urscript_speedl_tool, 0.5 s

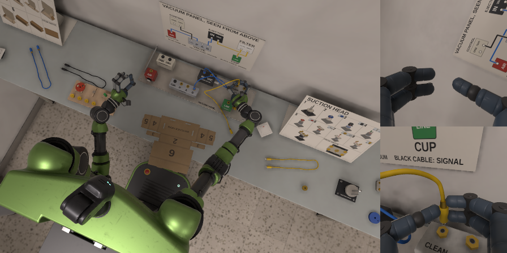R 272 1331 566, 4 12 99, 100 -10 -3, 6, tips 0 -12 127, 12 11 130, -12 11 130. L -281 1115 509, 48 -52 71, 45 84 30, 23, tips 0 20 130, 12 -19 130, -12 -19 131. Base. Camera 1438, 0 97 23, 100 0 0

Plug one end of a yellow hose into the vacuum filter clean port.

speedl(in_tool([-0.013, -0.001, 0.001, 0.00, -0.01, 0.01]), a=5) # right
rq_move(255) # right
set_thumb([0.000, 0.000, 0.000]) # right
set_index([0.000, 0.000, 0.000]) # right
set_middle([0.000, 0.000, 0.000]) # right
speedl(in_tool([0.000, 0.000, 0.000, 0.00, 0.00, 0.00]), a=5) # left
rq_move(209) # left
set_thumb([0.000, 0.000, 0.000]) # left
set_index([0.000, 0.000, 0.000]) # left
set_middle([0.000, 0.000, 0.000]) # left
set_base([0.000, 0.000, 0.000])
